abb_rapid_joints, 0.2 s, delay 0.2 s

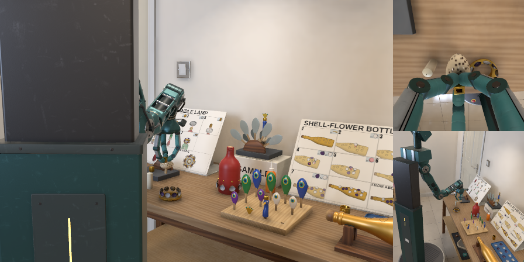R joints 23 21 93 25 -83 143, 522 -141 126, -1 0 -100, -95 -30 1, 8, tips 0 -7 152, 7 4 151, -18 11 153. Torso joints 693. Base. Camera -716 -167 424, 99 -6 -16, -6 -100 2
MoveAbsJ [23.3,21.1,93.2,24.8,-82.9,143.0], vmax, fine, tool0;
g_MoveTo 7.8;
Set_thumb [0.0,-7.3,151.5];
Set_index [7.1,4.1,151.3];
Set_middle [-18.3,10.6,152.7];
Set_torso [693.0];
Set_base [0.0,0.0,0.0];

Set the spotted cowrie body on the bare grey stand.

MoveAbsJ [19.9,22.5,91.0,23.3,-80.5,145.4], vmax, fine, tool0;
g_MoveTo 0.0;
Set_thumb [0.0,-1.2,148.5];
Set_index [-2.9,1.6,146.3];
Set_middle [-2.8,3.6,144.8];
